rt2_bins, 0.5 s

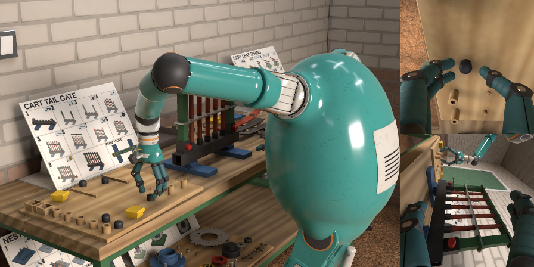R 287 -174 962, 23 95 21, -23 -16 96, 126, tips 0 -75 146, 12 74 147, -12 74 147. L 350 385 894, 0 0 -100, 100 2 0, 38, tips 0 28 145, 12 -27 147, -12 -27 146. Base. Camera -721 1568 1523, 58 -77 -28, -80 -60 -1

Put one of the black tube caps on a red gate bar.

0 128 128 128 128 128 128 0 128 128 128 128 128 128 128 128 128 128 128 119 128 128 128 189 128 126 128 128 129 128 128 129 128 128 128 128
